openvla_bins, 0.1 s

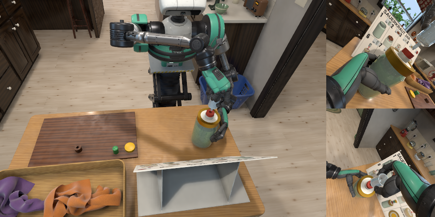R 194 -31 726, -5 69 73, 72 53 -45, 30, tips 15 22 124, 24 68 125, 6 67 125, -10 43 56, -22 42 51. L 191 87 855, -90 41 -17, -42 -67 62, 93, tips 15 8 124, 21 -100 126, 4 -99 126, -13 -98 123, -28 -94 107. Base. Camera 760, 5 -69 -73

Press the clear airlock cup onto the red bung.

128 128 128 128 128 128 40 128 128 128 128 128 128 128 128 128 128 128 128 128 128 128 128 128 128 128 128 128 207 127 128 128 127 127 128 129 128 128 128 128 128 128 128 128 128 128 128
